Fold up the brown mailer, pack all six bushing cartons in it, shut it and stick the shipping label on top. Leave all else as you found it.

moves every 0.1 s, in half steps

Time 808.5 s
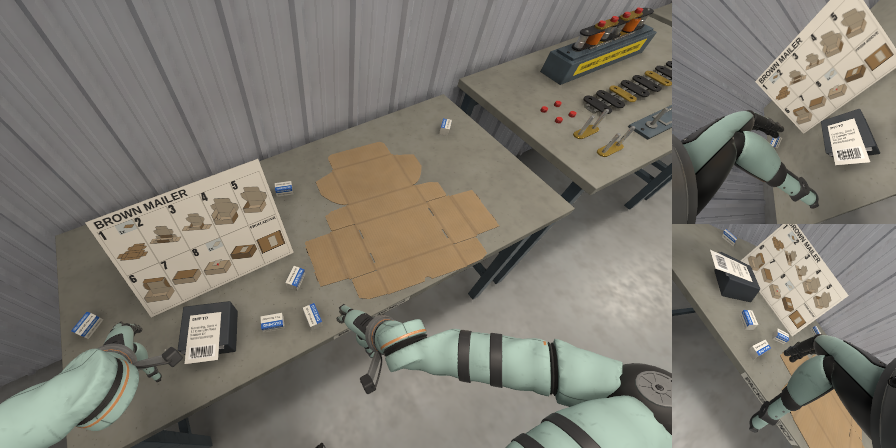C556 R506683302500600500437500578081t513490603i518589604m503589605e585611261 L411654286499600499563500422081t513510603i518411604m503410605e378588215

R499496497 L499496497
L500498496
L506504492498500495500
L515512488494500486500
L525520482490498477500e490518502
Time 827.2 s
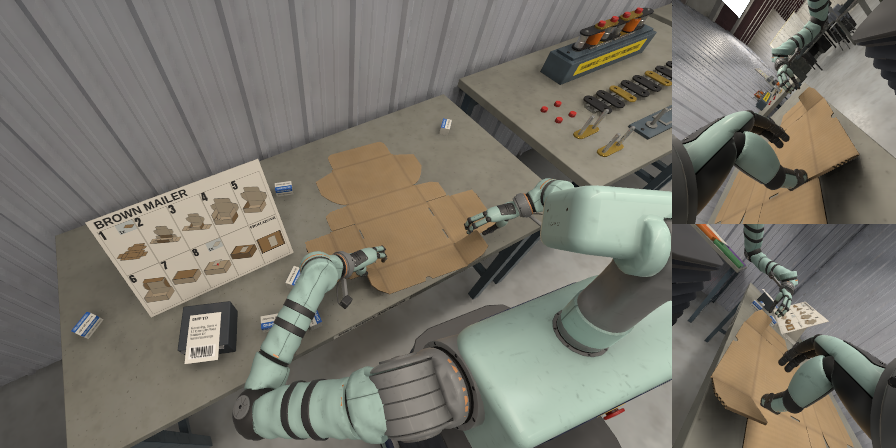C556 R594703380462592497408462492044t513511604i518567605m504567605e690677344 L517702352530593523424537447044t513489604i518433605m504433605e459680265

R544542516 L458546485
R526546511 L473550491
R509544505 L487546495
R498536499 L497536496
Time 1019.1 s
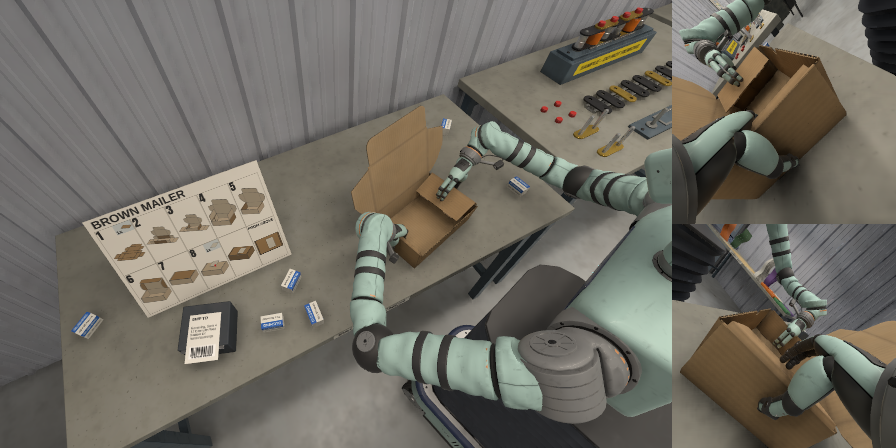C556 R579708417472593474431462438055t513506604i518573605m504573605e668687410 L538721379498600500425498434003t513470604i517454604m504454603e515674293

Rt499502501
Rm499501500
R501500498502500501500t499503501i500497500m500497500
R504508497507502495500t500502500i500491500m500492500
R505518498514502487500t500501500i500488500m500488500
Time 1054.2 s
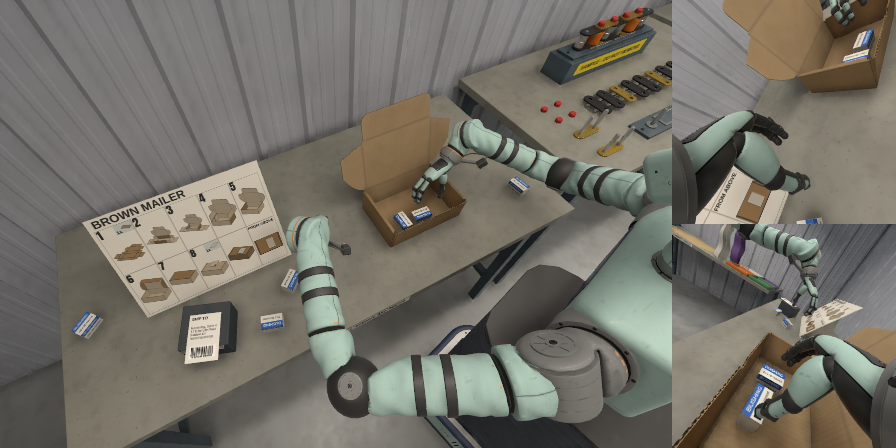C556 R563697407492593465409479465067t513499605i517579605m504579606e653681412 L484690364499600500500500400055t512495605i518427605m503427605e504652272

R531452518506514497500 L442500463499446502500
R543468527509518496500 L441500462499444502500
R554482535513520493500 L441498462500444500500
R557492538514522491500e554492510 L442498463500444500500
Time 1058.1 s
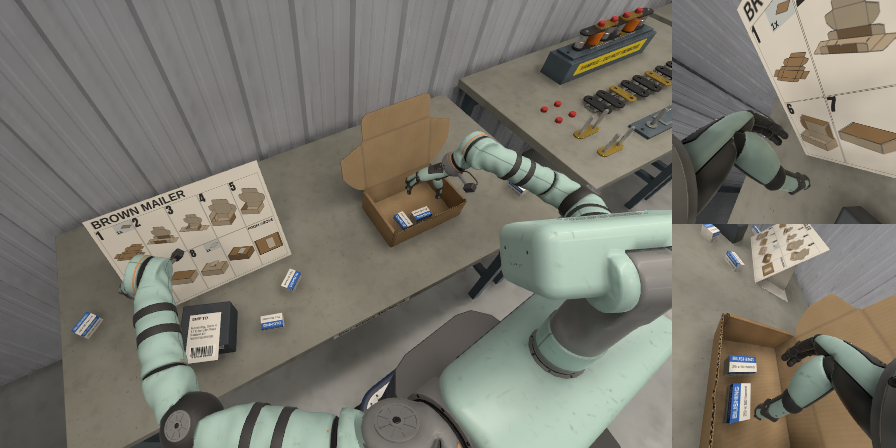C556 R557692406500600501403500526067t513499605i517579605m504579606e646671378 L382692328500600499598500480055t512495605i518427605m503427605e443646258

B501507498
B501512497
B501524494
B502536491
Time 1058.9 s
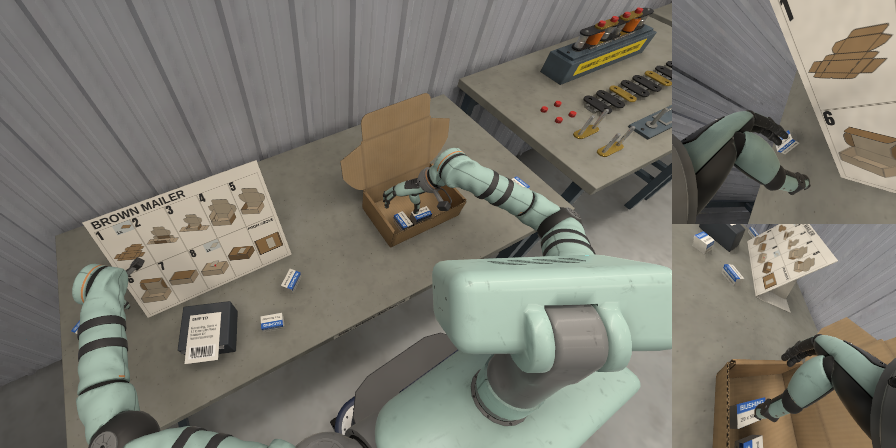C556 R538692391500600501405500531067t513499605i517579605m504579606e625671360 L359692323500600499597500475055t512495605i518427605m503427605e417647250

B504560484
B504557486
B503552487
B503543489
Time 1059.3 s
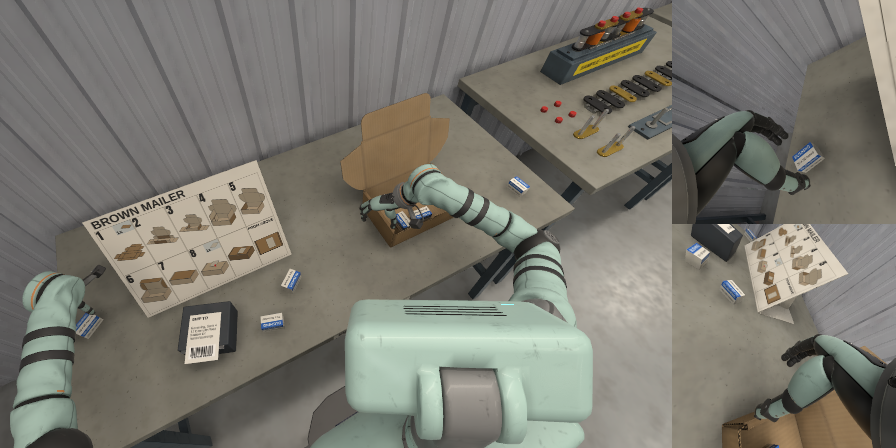C556 R523692381500600501406500535067t513499605i517579605m504579606e607671344 L342692321500600499596500471055t512495605i518427605m503427605e394647245

B502533492
B501521495
hold
hold
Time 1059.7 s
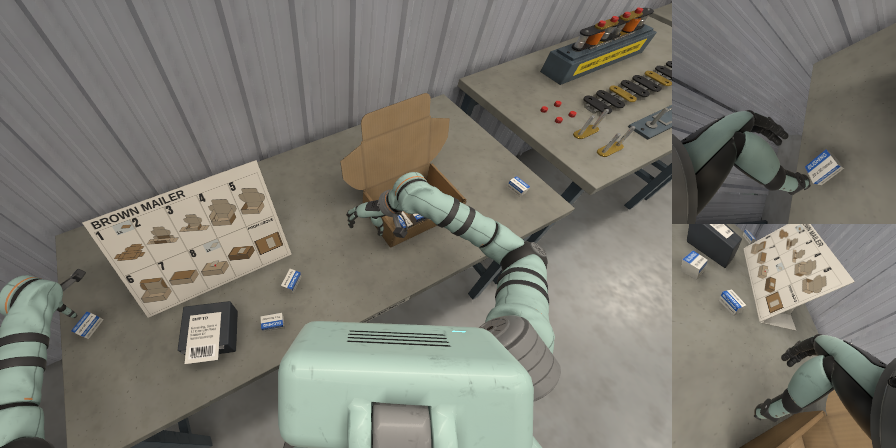C556 R514692376500600501407500537067t513499605i517579605m504579606e600671338 L332692319500600499595500469055t512495605i518427605m503427605e385646243

hold
hold
hold
hold
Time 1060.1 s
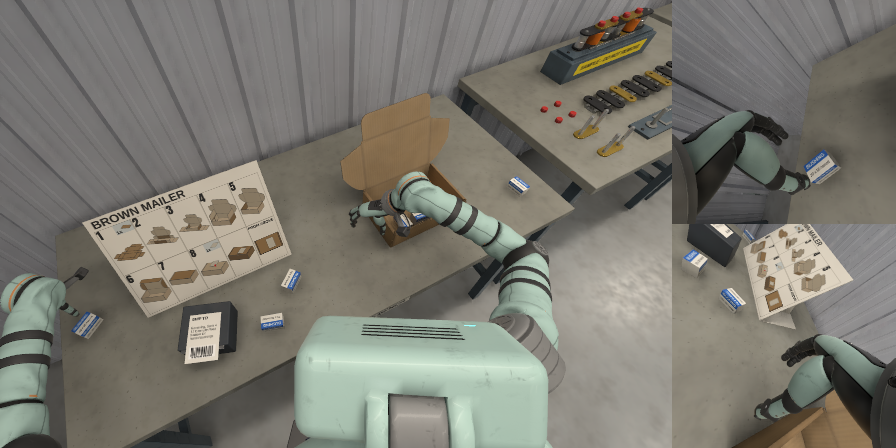C556 R516692376500600501407500537067t513499605i517579605m504579606e600671339 L333692320499600499595500469055t512495605i518427605m503427605e385647243

hold
hold
hold
R479498484t500504500i501495500m500496500
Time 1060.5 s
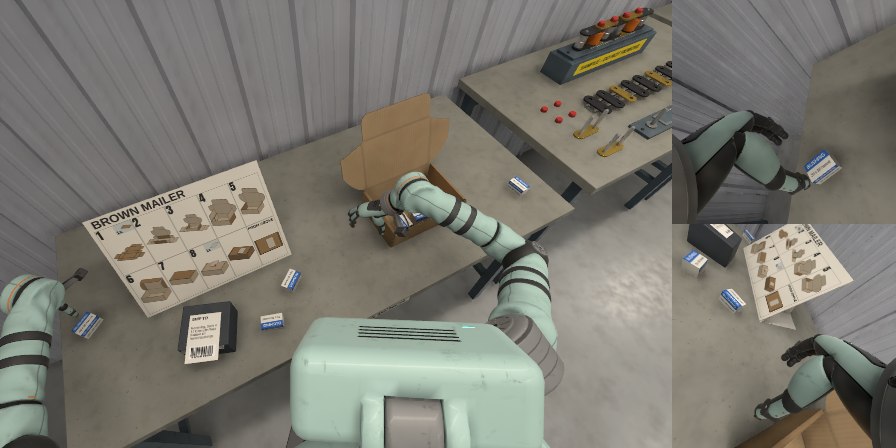C556 R515692376500600501407500537067t513499605i517579605m504579606e600671339 L333692320499600499595500469055t512495605i518427605m503427605e385647243

R451500468
R431504460m500496500
R422506455t500504500i500498500m500497500e437522517
R416506454t500505500i500496500e426524516
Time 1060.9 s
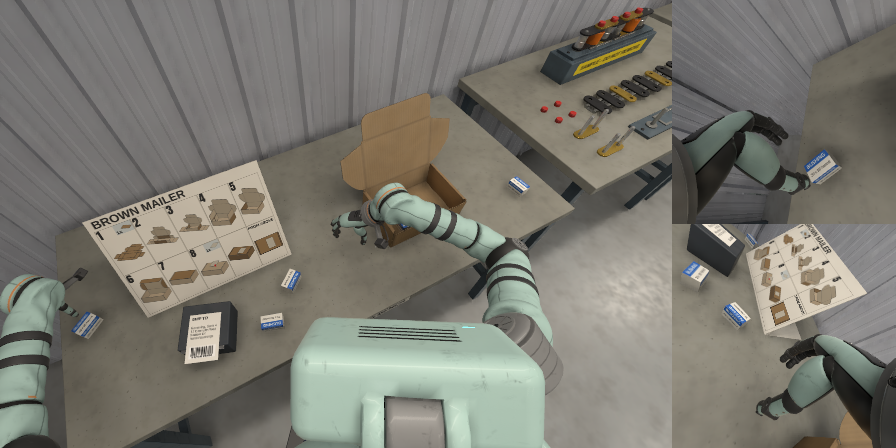C556 R501694368500600501407500537058t513503605i518574605m504575606e590674342 L333692320499600499595500469055t512495605i518427605m503427605e386647243

R412506452t500501500i500499500e418522514
R411504454t500503500i500497500m500498499e415518512
R410504456t500499500i500501500m500500499e413516507
R412504457
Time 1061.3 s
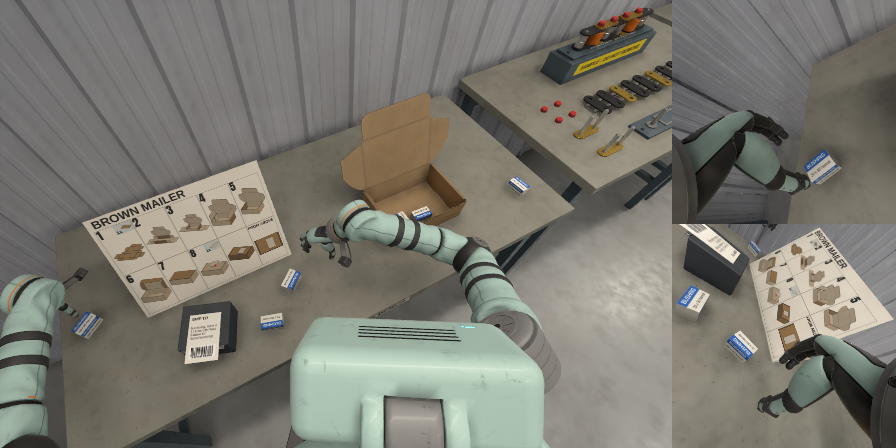C556 R481696358500600501407500537053t513506605i518571605m504572605e571677345 L333692320499600499595500469055t512495605i518427605m503427605e386647243

R418504458m500501500
R432504462499500502500
R447502468
R472500481
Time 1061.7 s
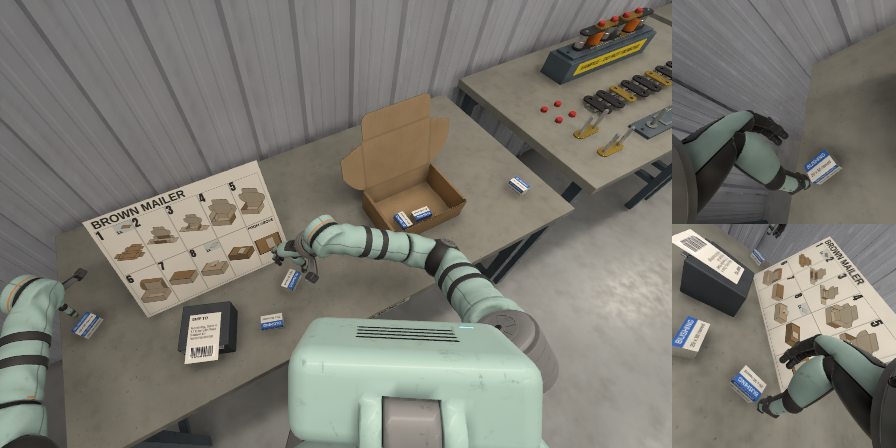C556 R465697350500600500407500537055t513505605i518572605m504573605e556678344 L332692320500600499595500469055t512495605i518427605m503427605e386647243

R493498492
hold
hold
hold
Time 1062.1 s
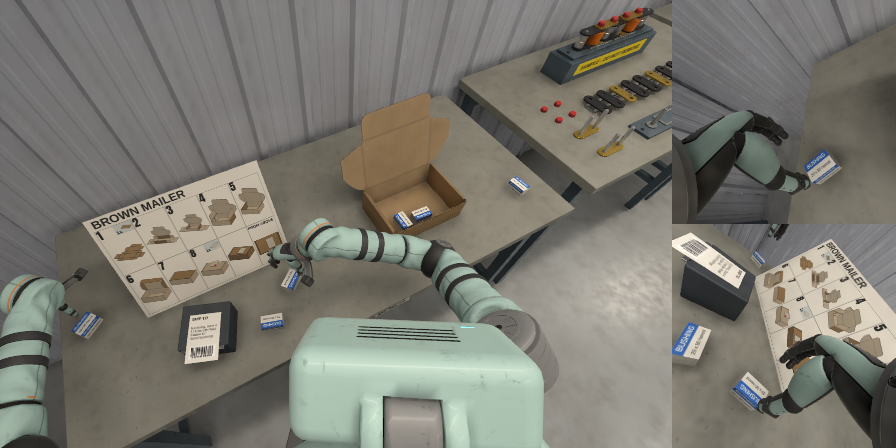C556 R463697349500600500407500537055t513505605i518572605m504573605e555679344 L333692320500600499595500469055t512495605i518427605m503427605e386647243

R503496499
hold
R504496500
hold
R503496499
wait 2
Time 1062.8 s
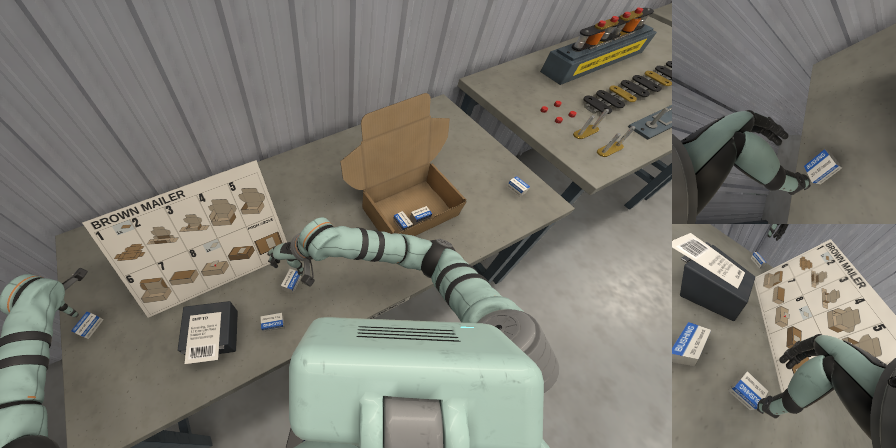C556 R464697349500600500407500537055t513505605i518572605m504573605e555678344 L333692320500600499595500469055t512495605i518427605m503427605e386647243

R503518504 L498526499500502500500
R505542507500502500500 L492556498500504500500
R503558506 L492570498500506500500
R503564504 L492574498500506500500
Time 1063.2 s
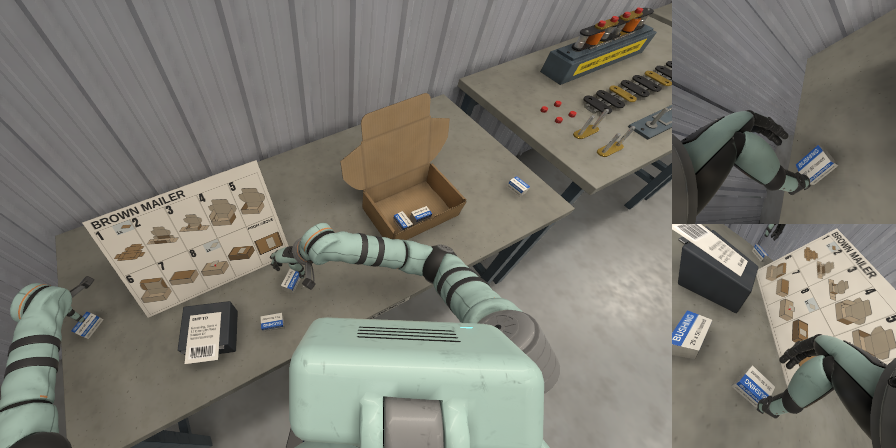C556 R464706350500600500407500538055t513505605i518572605m504573605e556682342 L331703319500600499594500466055t512495605i518427605m503427605e387651244

R501560503 L494570499502506501500
R499550502 L498562499
R501538498501500503500 L503548499
R502530496 L505534498499500502500
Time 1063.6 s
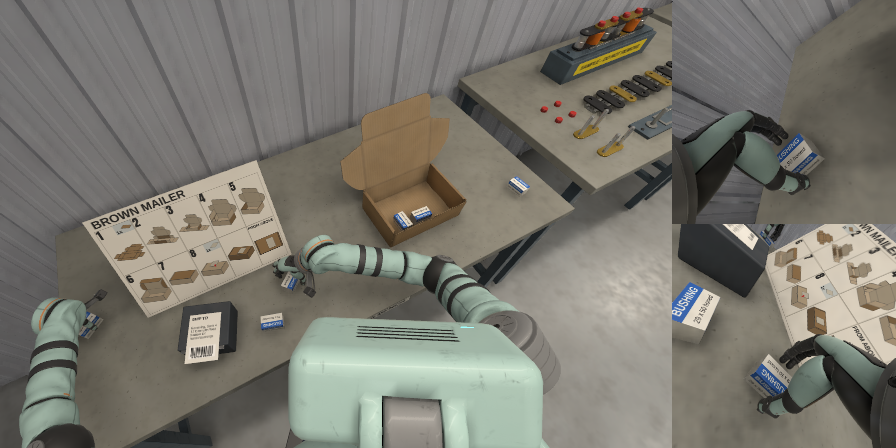C556 R463718351499600500407500538055t513505605i518572605m504573605e558687338 L329717320500600500593500464055t512495605i518427605m503427605e389658248

R503516499 L505514498
R503502499
hold
hold
Rt500502500i500497500m500497500 Lt500497500i500503500m500503500
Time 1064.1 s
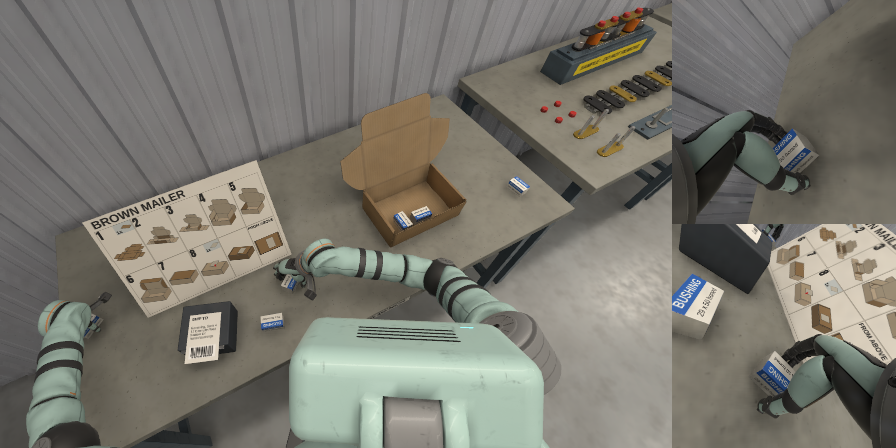C556 R463720351499600500408499538055t513505605i518572605m504573605e558688337 L330720320500600499593500464055t512495605i518427605m503427605e390659248

Rt500507500i500491500m500492500 Lt500491500i500508500m500508500
Rt500511500i500488500m500488500 L503496499t500488500i500512500m500512500
Rt500511500i500488500m500488500 Lt500488500i500512500m500512500
Rt500510500i500488500m500488500 Lt500490500i500512500m500512500
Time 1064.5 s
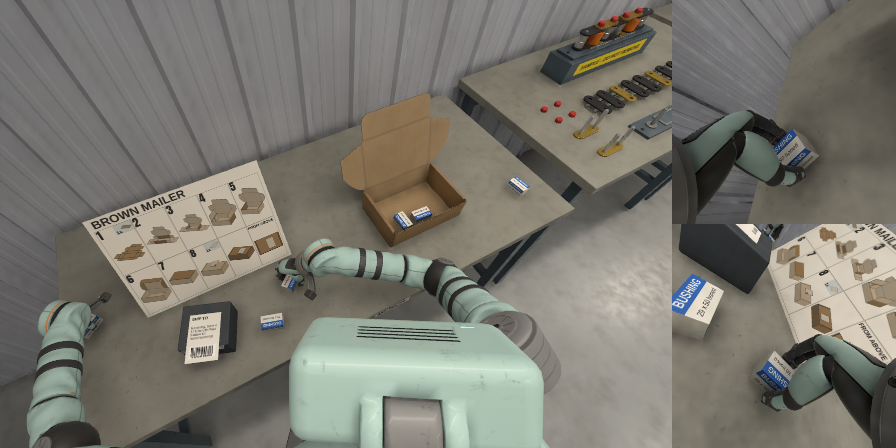C556 R463720351499600500408499538033t513515605i518561606m504561605e558688337 L330720320500600499593500464032t512484605i518439605m503439605e390659248

Rt500510500i499500500m500490500 Lt500493500i500505500m500510500
Rt500499500i499500500m499500500 Lt500500499i500501500m500501500
Rt500510498i499493498m500498499 Lt501490497i500506498m500502498
Rt501520494i500485496m500495497 Lt502479494i499513496m500505497
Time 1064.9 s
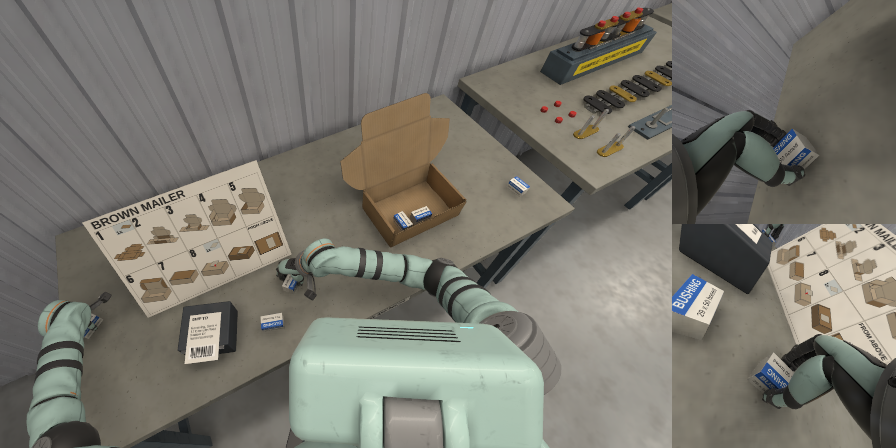C556 R463720351499600500407499538029t513517605i517559605m503559605e558688337 L330720320499600499593500464029t513483604i518441605m503441605e390659248

Rt502527491i500481494m500491497 Lt503473491i499517494m500508496
Rm500491497 Lt502474492
Rt503527491i499481494m500489497 Lt502474491i500518494m501509497
L504494497t502474492
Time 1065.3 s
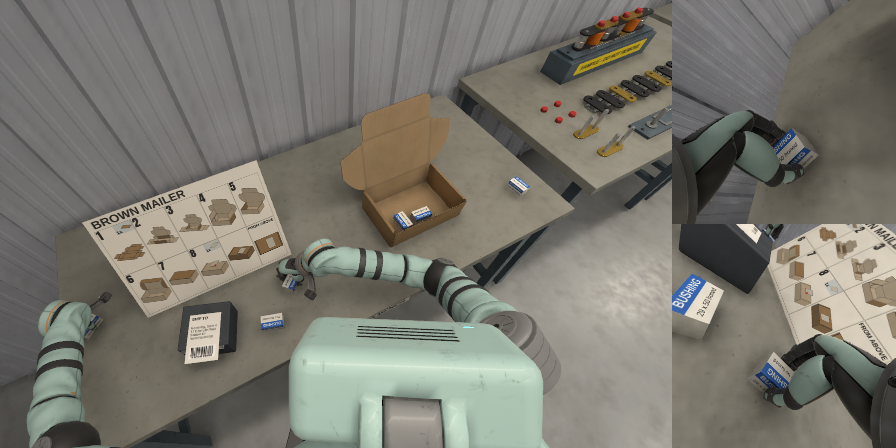C556 R463720351499600500408499538027t513518605i518558605m503558605e558688337 L330720320500600499593500464027t513482604i518442605m503442605e390660248

hold
R504494497 L505490498
R502486496 L505472496
R501478498 L505448494500502500500
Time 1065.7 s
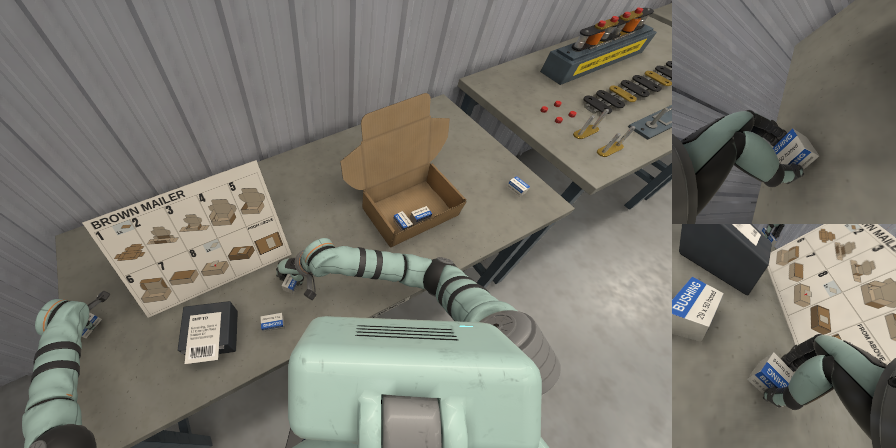C556 R463719350499600500407499538027t513518605i518557605m503558605e558688337 L330717319499600499593500463027t512482604i519442605m504441605e389659247

R503472499 L511428497500512500500
R503468499 L518416500500524500500
R504466500 L529424501500538500500
R504466500500498500500 L538442500500552500500e486470461
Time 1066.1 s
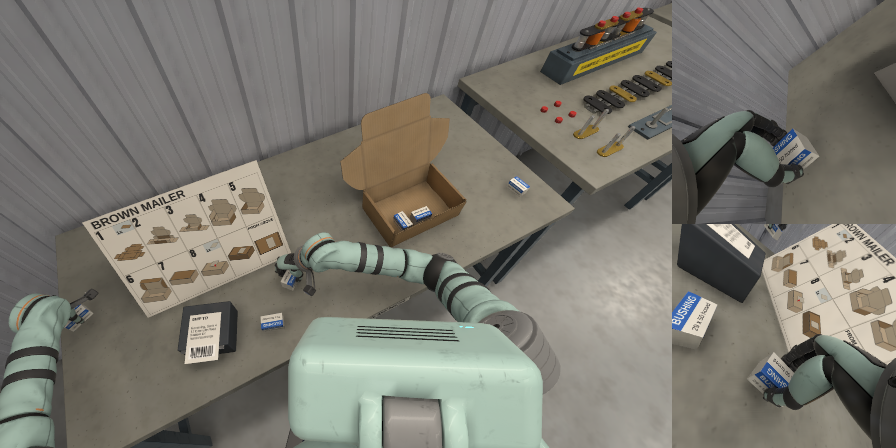C556 R463713351499600500407499538027t513518605i518557605m503558605e557686339 L334701320499600499582501443027t512482604i519443605m504441605e386652240

R505462503500496500500 L539460498501558498500t504473491
R507460508500494500500 L538472497501558498500
R509462509500492500500 L537476499500560500500
R513462509500490500500e503486511 L538478501500560500500
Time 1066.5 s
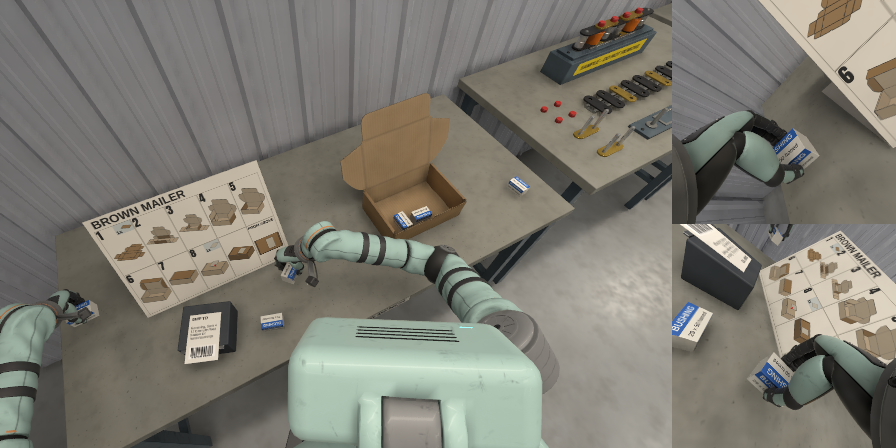C556 R464705352499600500406499533027t513518605i518557605m503558605e558682342 L342696320498600499549500413027t512482604i519442605m504441605e384648232

R522466514500484500500 L540478501501558498500
R527470521500480500500 L543480500499558497500
R528470524500478500500 L544480498498560499500
R527470525500476500500 L544478498500560500500
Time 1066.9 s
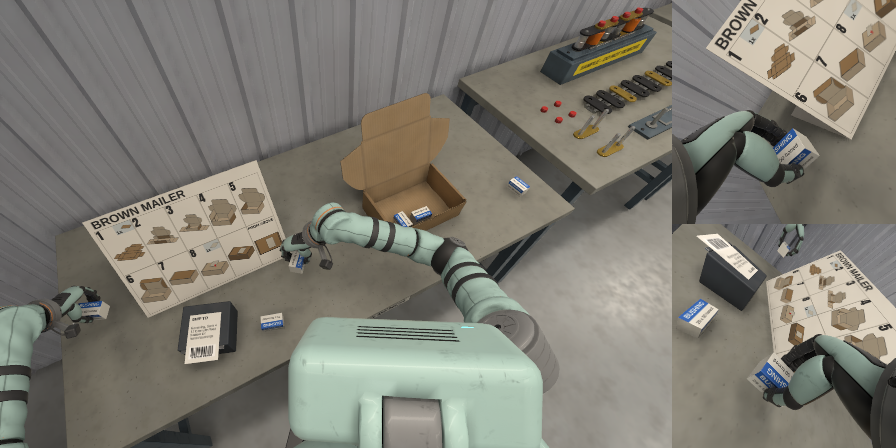C556 R470699357499600500402499517027t513518605i518557605m503558605e562678345 L351693320498600499507499400027t512482604i519442605m504441605e384649231

R526476523500476500500 L542478502501558498500
R526482523500476500500 L541480503501558498500
R526486523500476500500 L541480503500560500500
R526486523500476500500 L540480501500560500500t505473491
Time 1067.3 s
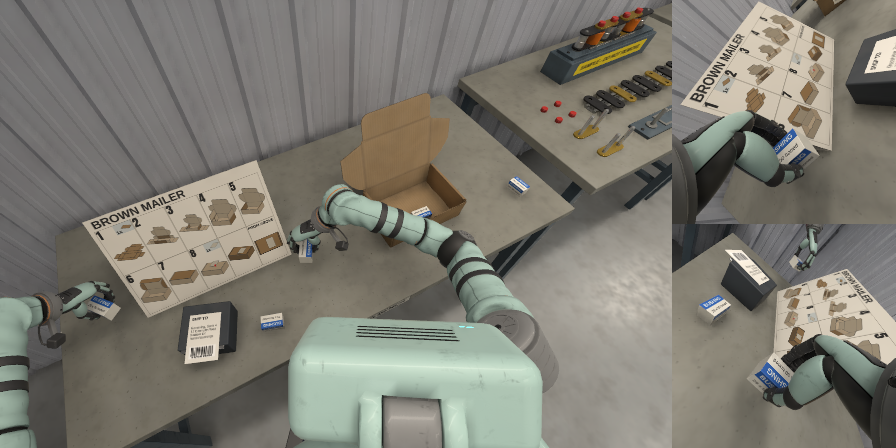C556 R475696363499600500400499499027t513518605i518557605m503558605e565674348 L360689321498600500462500407027t512482604i519442605m504441605e385650235

R528486524500476500500 L542480502499558497500
R528484524500478500500 L546482503498558499500
R527484521500478500500 L552484504500558500500
R527484518500476500500 L561486509500558500500
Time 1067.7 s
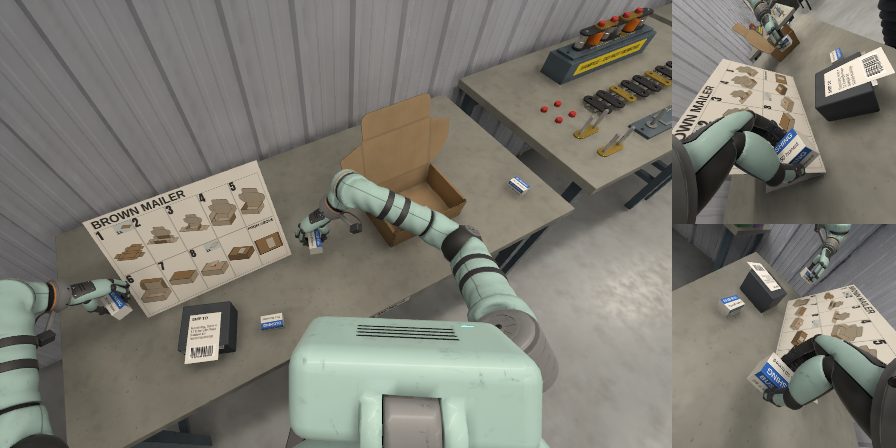C556 R480693368499600500402499480027t513518605i518557605m503558605e568671349 L370686321499600501426500432027t514482604i519442605m504442605e386650243

R526484520500476500500 L575492521500552500500
R527484521500478500500 L588500534498542499500
R527484518500478500500 L593508542498524499500
R522486518500480500500 L592514543
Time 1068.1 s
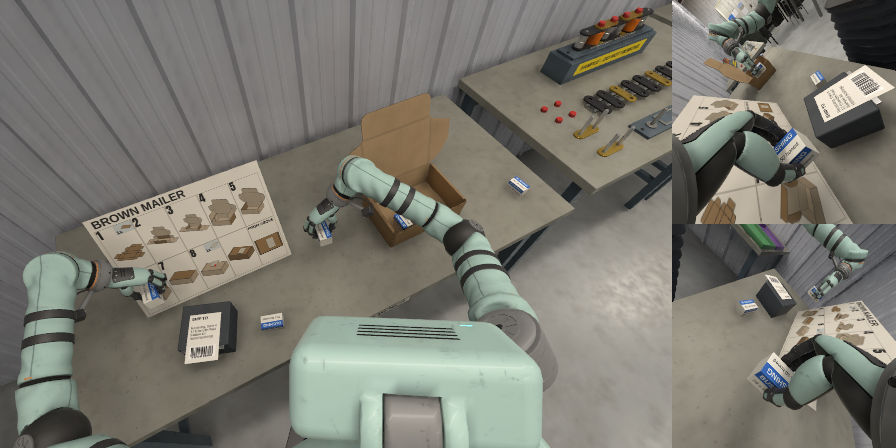C556 R485691372499600500406499465027t513518605i518557605m503558605e568667351 L386688328499600500412499453027t514482604i519442605m504442605e389652252

R522488518500480500500t501528491m501490496 L583514536
R521488516500482500500 L567510528
R513490509502490501500 L537504515
L513498505
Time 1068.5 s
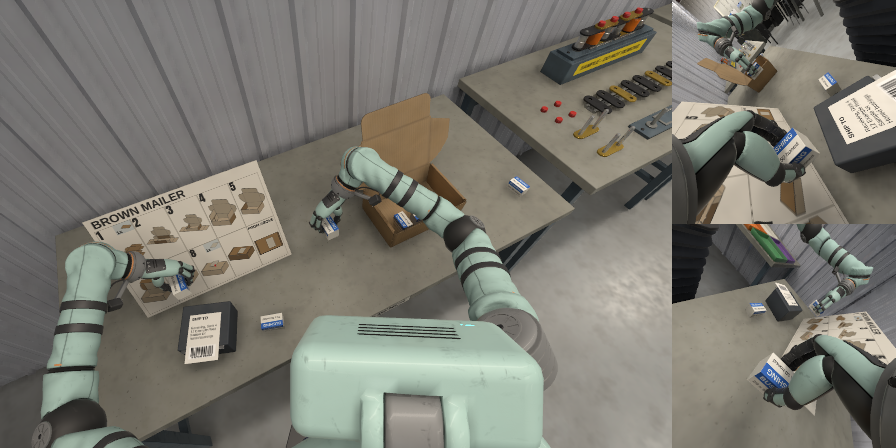C556 R489689376498600500411498454027t512518605i518557605m504558605e568665352 L400691335499600500412499453027t514482604i519442605m504442605e392656256

R501496498501500498500 Lt502473491
hold
R502496496
hold
L502494496
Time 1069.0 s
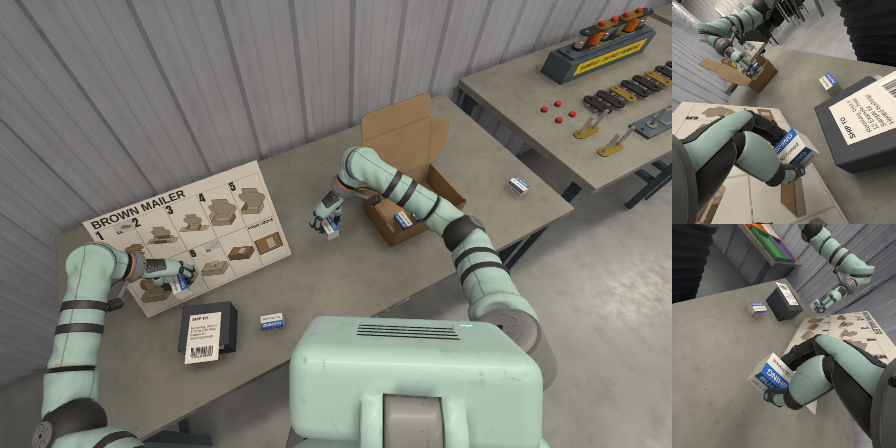C556 R489690376499600500411499454027t512518605i518557605m504558605e568665352 L400691335499600500412499453027t514482604i519442605m504442605e392656256

L500496496
hold
hold
hold
B500498500
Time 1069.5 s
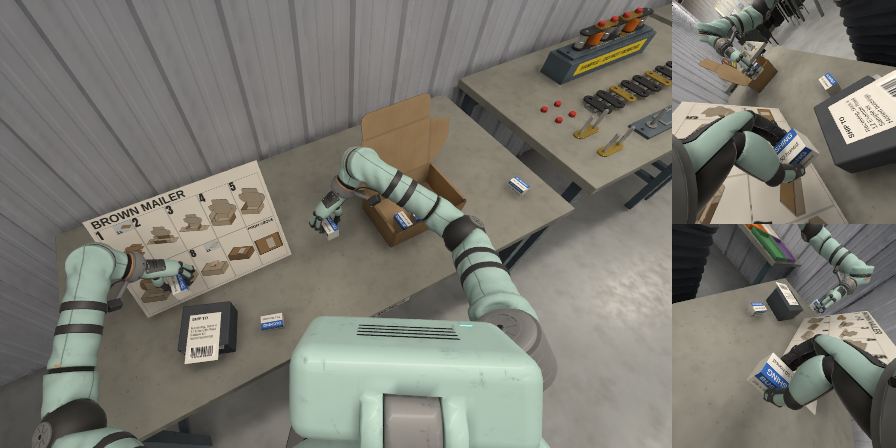C556 R489690376499600500411499454027t512518605i518557605m504558605e568665352 L400691335499600500412500453027t514482604i519442605m504442605e392656256

B500492500
Rt503527491 B501483500
B501474499
L512492504 B501465499
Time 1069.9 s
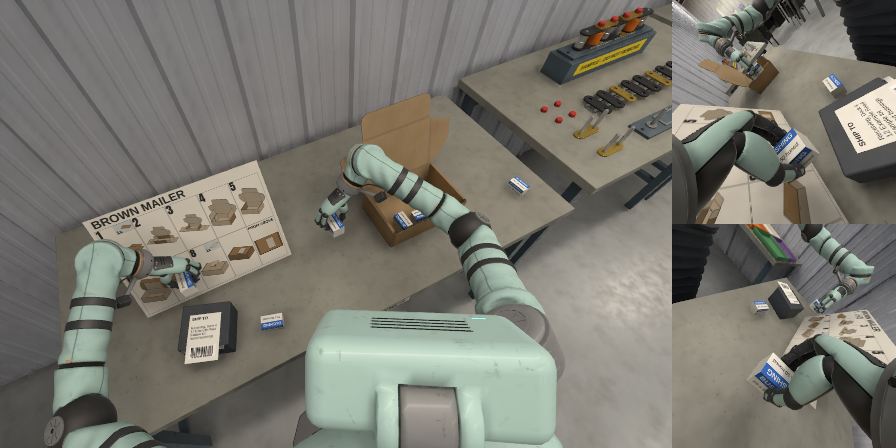C556 R494689379500600500411500454027t513518605i518557605m504558605e574665355 L405691338500600501412500453027t514482604i519442605m504442605e398656259

B501457499
B501451499
Lt501473491i498517494 B502445499
B502440498
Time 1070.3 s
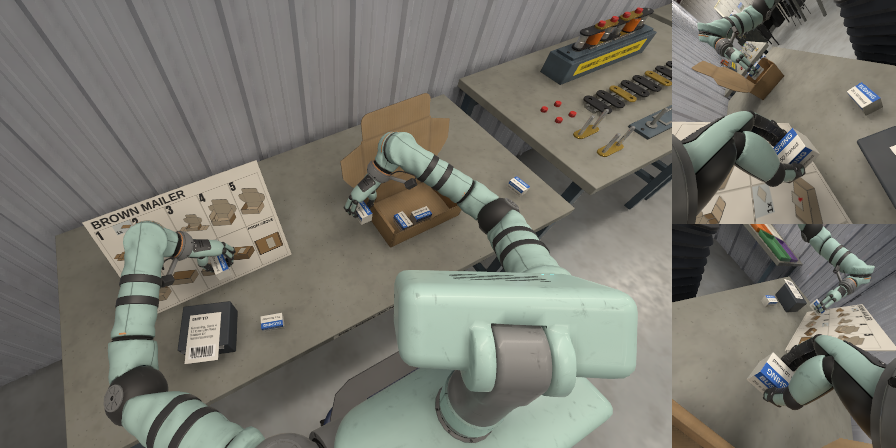C556 R514689390499600500411499454027t513518605i518557605m504558605e593665366 L425691350499600501411500454027t514482604i519442605m504442605e417656270

B502436498
B502433498
B502432498
B502433498
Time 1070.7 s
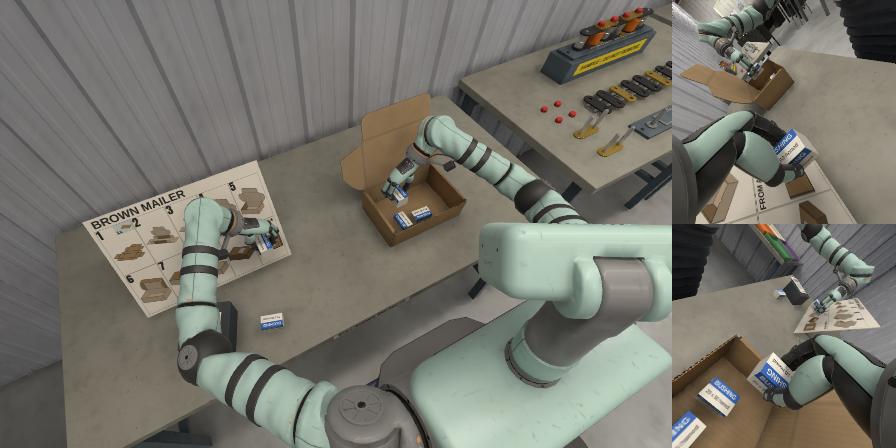C556 R541690405499600500411499455027t513518605i518557605m504558605e620665380 L451691365499600500411499454027t513482604i518442605m504442605e442656285

B502434499
B502436499
B502440498
B501445498
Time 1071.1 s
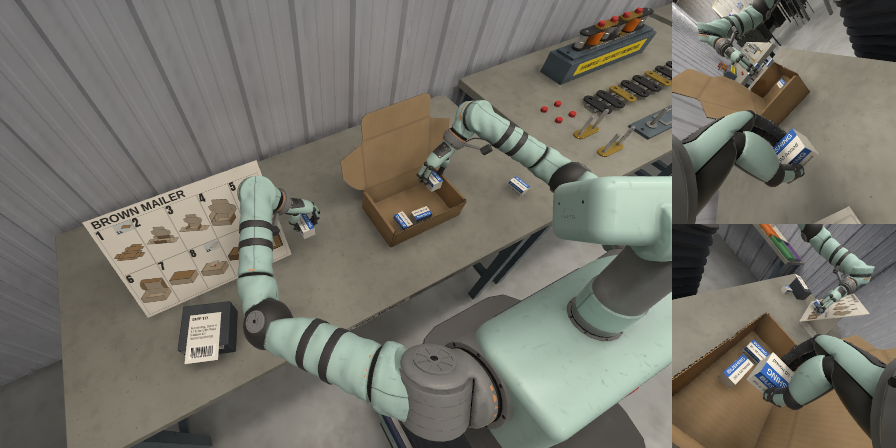C556 R566690419499600500411499455027t513518605i518557605m504558605e645665394 L477691380499600500411499455027t513482604i518442605m504442605e467656300

B501451499
B501458499
B501465499
B501474499
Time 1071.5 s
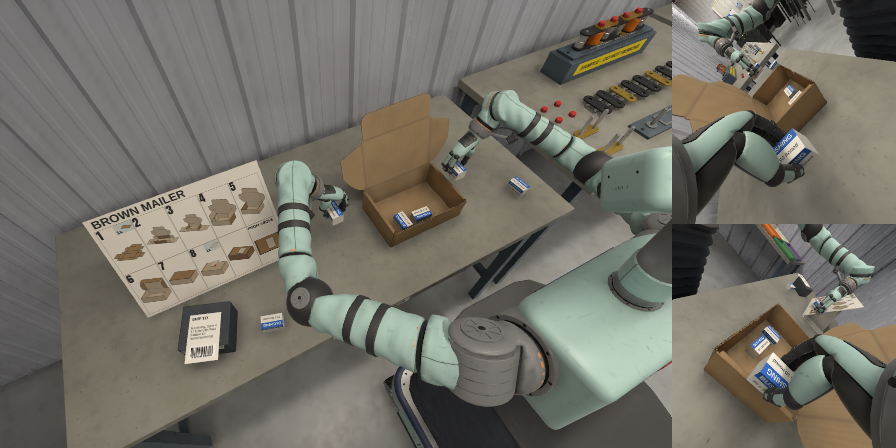C556 R584690428499600500410499455027t513518605i518557605m504558605e662665403 L495691389499600500411499455027t513482604i518442605m504442605e484656309

B501483500
B500492500
hold
hold
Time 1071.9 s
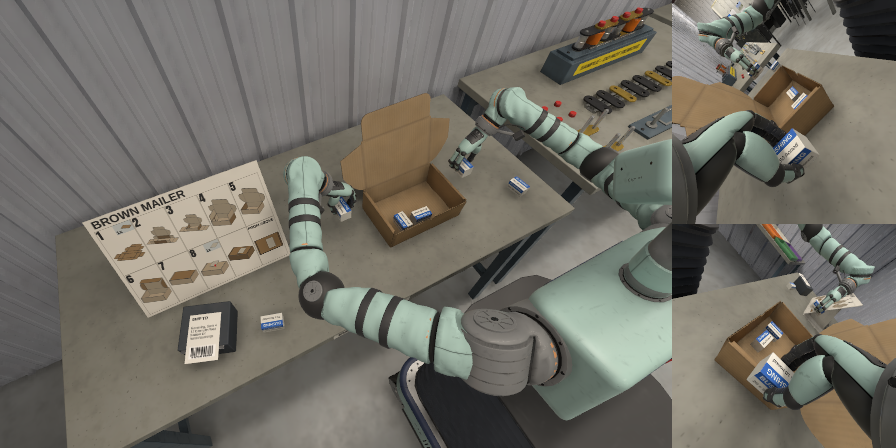C556 R588690430499600500410499456027t513518605i518557605m504558605e666665405 L498691391499600500411499455027t513482604i518442605m504442605e488656312

hold
hold
hold
L531494514
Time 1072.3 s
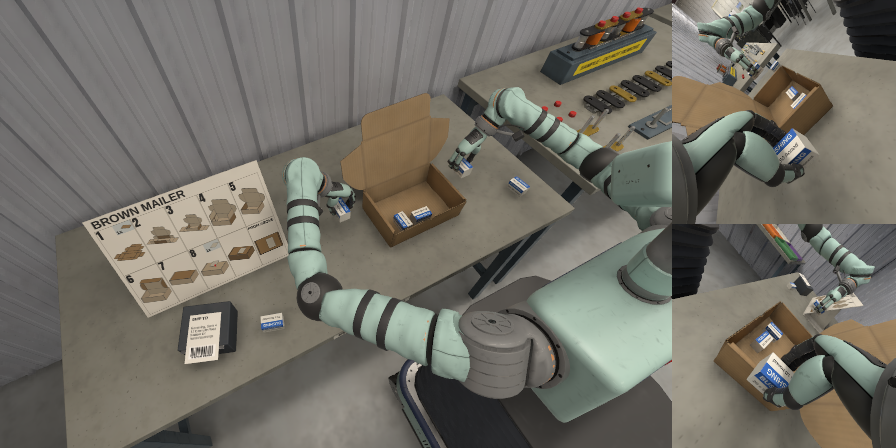C556 R588690430499600500410499456027t513518605i518557605m504558605e667665405 L498691391499600500411499455027t513482604i518442605m504442605e488656312

L560494527
L577496538
Rt503528490m500489495 L587498545
L593494546
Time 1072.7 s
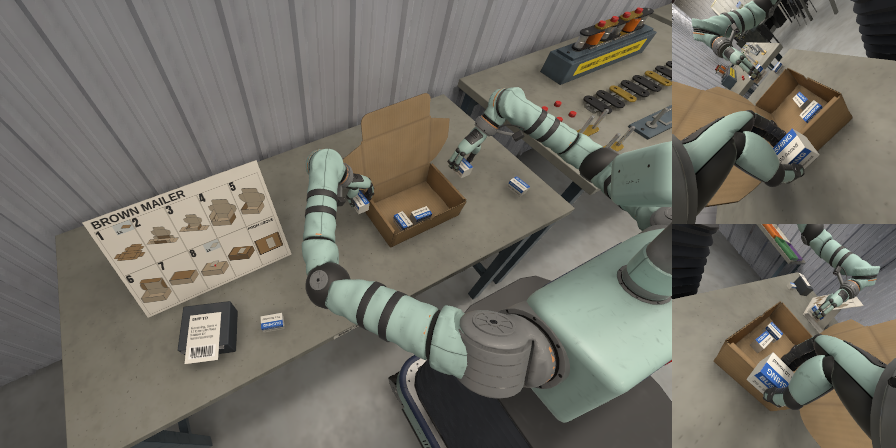C556 R588690430499600500410499455027t513518605i518557605m504558605e666665405 L514691400499600500411499455027t513482604i518442605m504442605e493657320

L597494543
L594504544503498499500
L586524542
L563558530
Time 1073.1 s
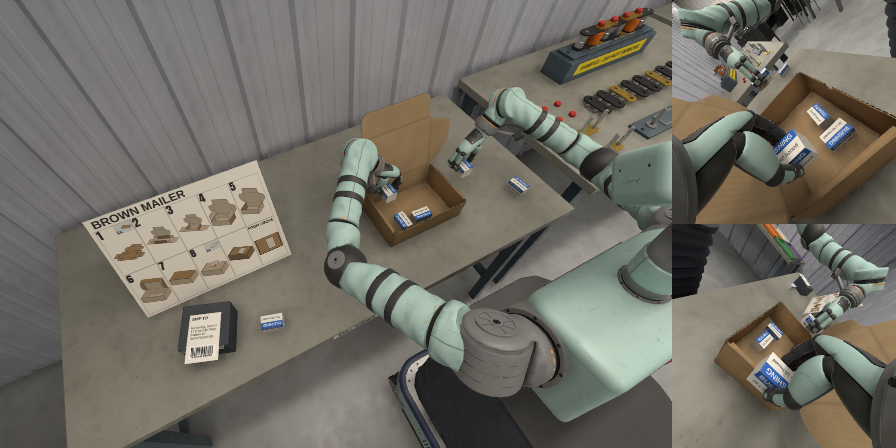C556 R588690430499600500410499455027t514518605i518557605m503557605e666665405 L534694410499600500411500454027t513482604i518442605m504442605e502660330

L536586517
L514588507
L502578501
L499558497
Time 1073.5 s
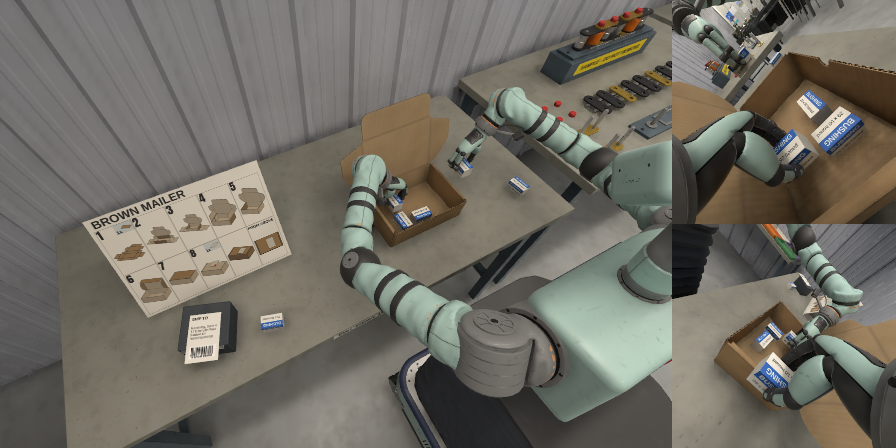C556 R588690430499600500410499455027t514518605i518557605m503557605e666665405 L539713414500600500411500454027t513482604i518442605m504442605e509669332

L500540496
L500520496
hold
L499496497
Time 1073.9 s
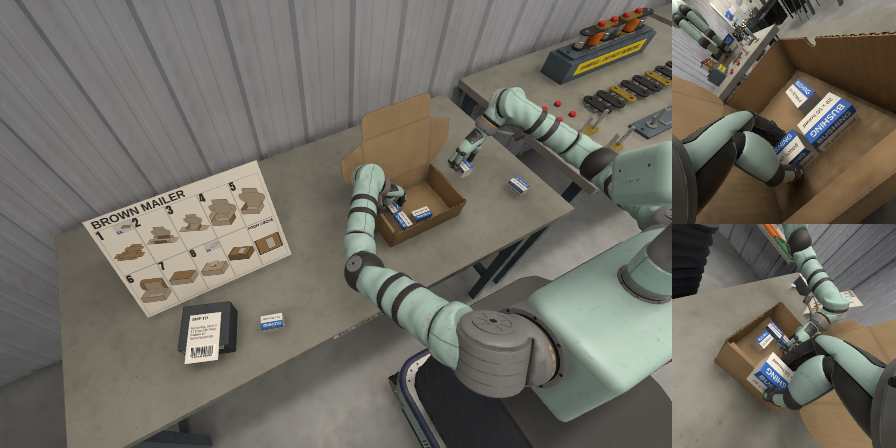C556 R588690430499600500410499456027t514518605i518557605m503557605e667665405 L539719414500600501411500454027t513482604i518442605m504442605e511672332

hold
R496496495 L499496497t502480494i499513496m500507498
R475498492 Lt500493499i500504499m500502499
R451502490 L498492495t500501500i500499500m500499500
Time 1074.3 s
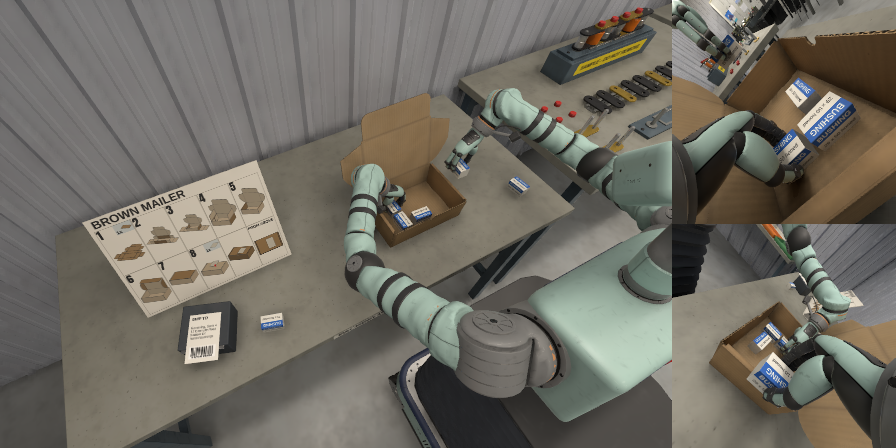C556 R584690429499600500410499456027t514518605i518557605m503557605e664665405 L539719414499600501411500454029t513483604i518442605m504441605e511672332

R432502487500498500500 L498474495t500501500i500499500
R421504486 L498454495t500501500i500498500m500498500
R422526485 L498438495t500502500i500498500m500498500
R434552484502498501500 L495426493t500505500i500494500m500494500
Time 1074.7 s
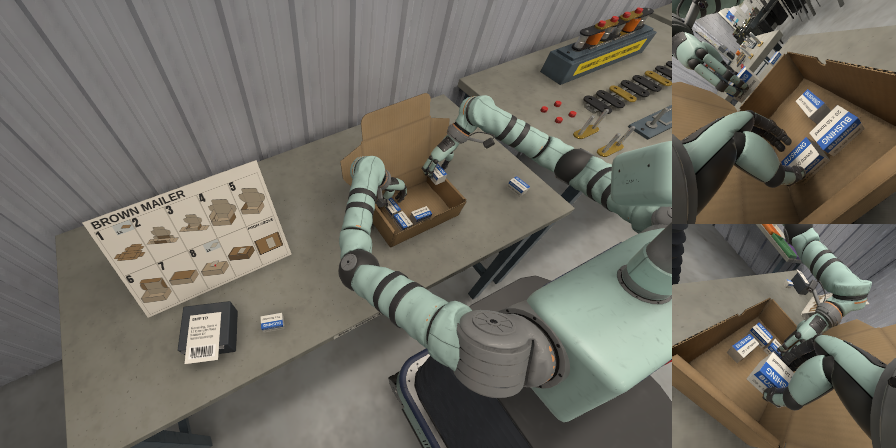C556 R567696427500600499411499454027t514518605i518557605m503557605e650665404 L538709413499600501411500454033t513485604i518439605m504439605e508668332

R459574488 L491414491i500493500m500494500
R483584493 L485410485m500495500
R497578496 L468426466t500501500
R502564496t501527491m501490496 L449450446498500499500
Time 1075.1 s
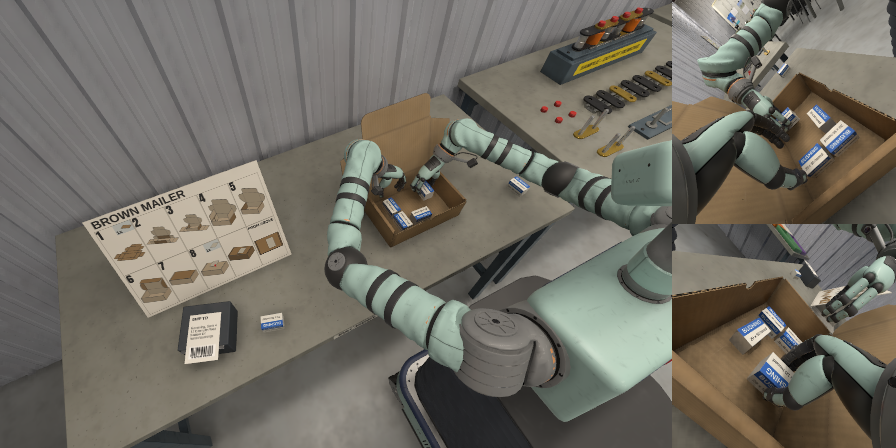C556 R563714426499600499411499454027t514518605i518557605m503557605e643672399 L532692408499600501411500454043t513489604i518433605m504433605e501660329

R502546496 L435472439
R501532498 L430486439
R501516498 L438492445
L451494455
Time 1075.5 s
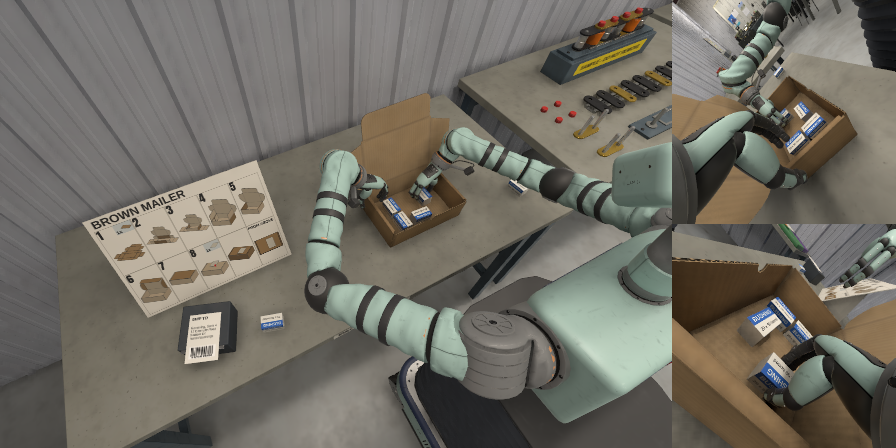C556 R563719426499600500411499454027t513517605i518557605m504557605e642675397 L518689395499600501411500454043t513489604i518433605m504433605e492659316

L474496473
hold
L500500500
hold
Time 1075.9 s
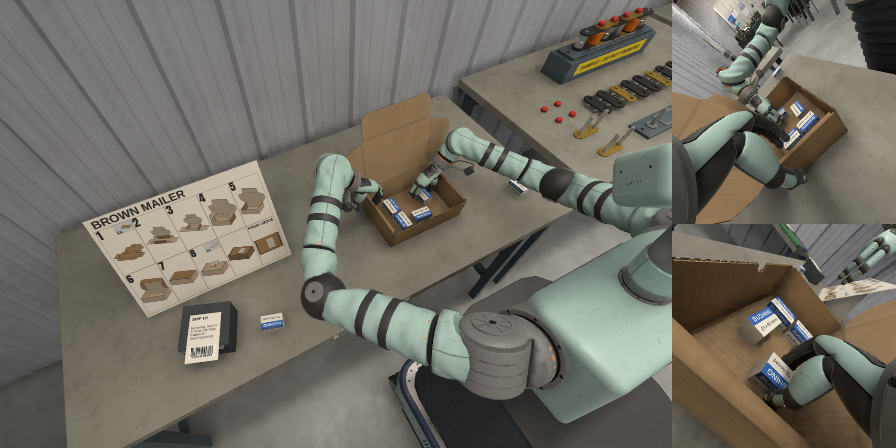C556 R563720426499600500411499454027t513517605i518557605m504557605e642675397 L516689393500600501411500454043t513489604i518433605m504433605e490658313

Rt501522494i499487496m500493498 L500498496500498500500t500502500i500497500m500497500
Rt500507499i500495499m500497499 L485498481500490500500t500506500i500494500m500494500
R503498499t500499500i500501500m500501500 L470500466500482500500m500494500
R501478498t500499500i500501500m500501500 L459504454500478500500t500504500
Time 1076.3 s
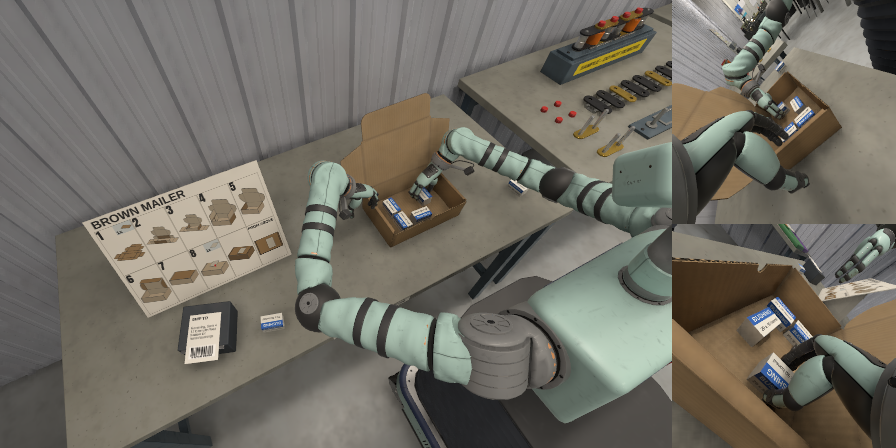C556 R563719426499600500411499454030t513515605i518558605m504558605e642675397 L511690388500600501416500446053t512494604i518428605m504428605e487659307

R501452498t500499500i500502500m500502500 L453506447500474500500
R502426496t500499500i500502500m500502500 L448502439500470500500
R505414496t500496500i500506500m500506500 L446500434500470500500
R520410501t500495500i500508500m500507500 L446504434500468500500
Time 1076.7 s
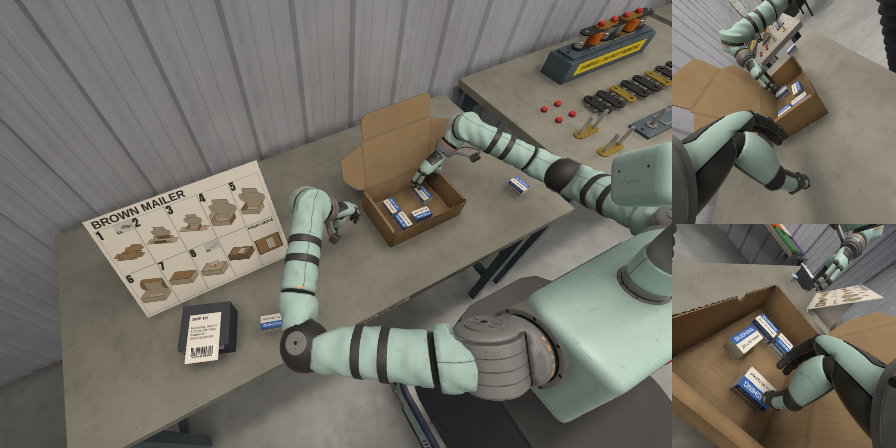C556 R564703426499600500411499454037t513513605i518562605m504562605e644670401 L499691375499600501431500428055t512494604i518427605m504427605e482657289

R543416504t500497500m499506500 L445506437498468499500
R573448506 L445504436498468499500
R599482509498500499500 L446502434499468502500
R608496509 L445502436499468502500
